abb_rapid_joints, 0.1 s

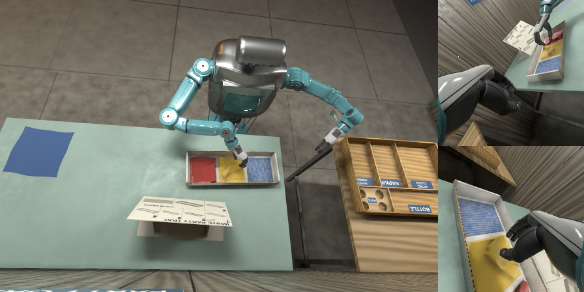R joints 83 34 -78 120 47 -67 46, 489 -19 894, 9 7 -99, 75 65 11, 30, tips 15 24 124, 21 69 125, 4 69 125. L joints -2 64 41 116 103 -77 -28, 430 395 991, 20 -19 -96, -71 65 -28, 27, tips 15 -26 124, 21 -68 125, 4 -68 125. Torso joints 223. Base. Camera 960 -275 2076, -42 11 -90, 0 99 13
T_ROB_R: MoveAbsJ [82.6,33.7,-77.8,120.1,46.6,-67.2,46.4], vmax, fine, tool0;
T_ROB_R: g_MoveTo 29.8;
T_ROB_R: Set_thumb [14.7,24.4,124.4];
T_ROB_R: Set_index [20.9,69.1,125.4];
T_ROB_R: Set_middle [4.2,69.3,125.0];
T_ROB_L: MoveAbsJ [-1.6,64.1,41.0,115.6,102.5,-76.5,-28.3], vmax, fine, tool0;
T_ROB_L: g_MoveTo 26.7;
T_ROB_L: Set_thumb [15.2,-25.9,124.4];
T_ROB_L: Set_index [21.0,-67.5,125.2];
T_ROB_L: Set_middle [3.9,-67.7,125.1];
Set_torso [223.1];
Set_base [0.0,0.0,0.0];

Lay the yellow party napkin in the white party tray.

T_ROB_R: MoveAbsJ [78.2,36.4,-78.5,122.7,38.6,-65.5,50.4], vmax, fine, tool0;
T_ROB_R: g_MoveTo 30.3;
T_ROB_R: Set_thumb [14.9,23.9,124.4];
T_ROB_R: Set_index [20.9,69.2,125.4];
T_ROB_R: Set_middle [4.2,69.4,125.0];
T_ROB_L: Set_thumb [15.3,-25.6,124.5];
T_ROB_L: Set_index [21.0,-68.1,124.6];
T_ROB_L: Set_middle [4.6,-67.9,125.7];
